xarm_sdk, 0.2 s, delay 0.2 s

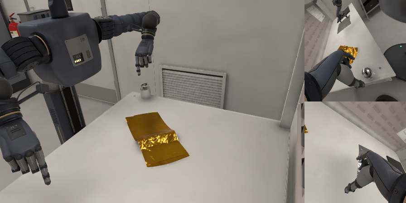R 400 -461 974, 0 0 -100, 94 -34 0, 71, tips 15 -12 123, 15 104 124, 7 44 75, -10 40 66, -21 39 60. L 330 164 1003, 0 0 -100, -17 98 0, 58, tips 15 2 125, 15 -97 126, 6 -44 75, -10 -40 66, -21 -39 59. Camera 884 -657 1381, -46 74 -49, 87 49 -8
right.set_servo_cartesian([400.2, -460.8, 973.9, 180.0, 0.0, 70.3])
right.set_gripper_position(628)
right.move_thumb(14.9, -12.2, 122.9)
right.move_index(14.8, 103.7, 124.3)
right.move_middle(6.6, 43.7, 74.7)
right.move_ring(-9.8, 40.2, 65.9)
right.move_little(-21.3, 39.4, 59.7)
left.set_servo_cartesian([330.5, 164.1, 1003.1, -180.0, 0.1, -170.1])
left.set_gripper_position(511)
left.move_thumb(15.0, 2.4, 124.7)
left.move_index(14.8, -96.7, 125.7)
left.move_middle(6.4, -43.8, 74.6)
left.move_ring(-10.2, -39.9, 66.2)
left.move_little(-21.5, -38.9, 59.4)

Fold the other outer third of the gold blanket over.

right.set_servo_cartesian([413.0, -431.8, 971.6, 180.0, 0.0, 68.7])
right.set_gripper_position(574)
right.move_thumb(14.9, -8.7, 124.0)
right.move_index(14.9, 101.8, 124.6)
right.move_middle(6.6, 43.6, 74.0)
right.move_ring(-9.9, 40.5, 65.4)
right.move_little(-21.1, 39.4, 59.8)
left.set_gripper_position(510)
left.move_thumb(15.1, 2.4, 124.8)
left.move_index(14.8, -96.6, 125.7)
left.move_middle(6.3, -44.0, 74.3)
left.move_ring(-10.4, -40.1, 65.5)
left.move_little(-20.7, -39.2, 59.4)
